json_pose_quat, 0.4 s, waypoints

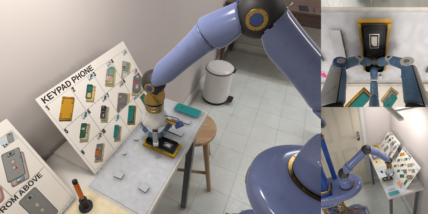R 554 29 829, 0 0 -100, 50 87 0, 15, tips 0 -17 133, 13 6 132, -14 6 132. Base. Camera 264 512 1467, 37 -66 -65, -88 -48 -1
{"arm": {"position": [0.554, 0.029, 0.829], "rotation": [0.001, -0.258, -0.966, -0.001], "gripper": 0.015, "thumb": [0.000, -0.017, 0.133], "index": [0.013, 0.006, 0.132], "middle": [-0.014, 0.006, 0.132]}, "base": [0.000, 0.000, 0.000]}

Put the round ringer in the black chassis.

{"arm": {"position": [0.555, 0.030, 0.837], "gripper": 0.018, "index": [0.014, 0.008, 0.132], "middle": [-0.015, 0.008, 0.132]}}
